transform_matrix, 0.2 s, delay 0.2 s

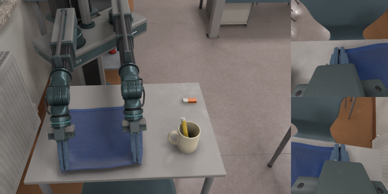R 581 -585 805, 48 -42 -77, -65 -76 1, 4. L 735 -395 804, 48 -41 -77, -65 -76 0, 4. Camera 1097 -738 1565, -50 53 -69, 73 68 0
right matrix: 0.584 -0.653 0.482 0.581 -0.499 -0.757 -0.421 -0.585 0.640 0.005 -0.768 0.805; gripper: 0.004
left matrix: 0.588 -0.648 0.484 0.735 -0.502 -0.762 -0.409 -0.395 0.634 -0.002 -0.773 0.804; gripper: 0.004

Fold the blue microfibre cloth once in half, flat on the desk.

right matrix: 0.582 -0.653 0.485 0.583 -0.498 -0.758 -0.423 -0.586 0.643 0.005 -0.766 0.806; gripper: 0.005
left matrix: 0.587 -0.648 0.486 0.737 -0.501 -0.762 -0.410 -0.397 0.636 -0.003 -0.772 0.805; gripper: 0.000
